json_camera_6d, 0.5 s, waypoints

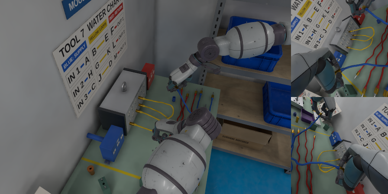R 152 -39 1074, -10 53 84, -91 29 -30, 2, tips 23 41 133, 27 70 135, 9 56 79. L 63 195 854, -22 80 55, 69 53 -50, 2, tips 24 -42 133, 27 -71 135, 9 -56 78. Base. Camera 961, 0 -68 -73
{"right": {"position": [0.152, -0.039, 1.074], "rotation": [0.406, 0.793, -0.454, -0.908, 0.295, -0.297], "gripper": 0.002, "thumb": [0.023, 0.041, 0.133], "index": [0.027, 0.070, 0.135], "middle": [0.009, 0.056, 0.079]}, "left": {"position": [0.063, 0.195, 0.854], "rotation": [0.692, -0.267, 0.671, 0.686, 0.533, -0.495], "gripper": 0.002, "thumb": [0.024, -0.042, 0.133], "index": [0.027, -0.071, 0.135], "middle": [0.009, -0.056, 0.078]}, "base": [0.000, 0.000, 0.000]}

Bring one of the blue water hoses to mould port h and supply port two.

{"right": {"position": [0.061, 0.026, 1.032], "rotation": [0.656, 0.675, -0.338, -0.726, 0.440, -0.529], "gripper": 0.000, "thumb": [0.027, 0.056, 0.127], "index": [0.030, 0.058, 0.128], "middle": [0.009, 0.056, 0.079]}, "left": {"position": [0.008, 0.165, 0.897], "rotation": [0.753, -0.085, 0.653, 0.561, 0.603, -0.568], "gripper": 0.000, "thumb": [0.028, -0.056, 0.126], "index": [0.029, -0.059, 0.129], "middle": [0.009, -0.056, 0.078]}, "base": [0.000, 0.000, 0.000]}
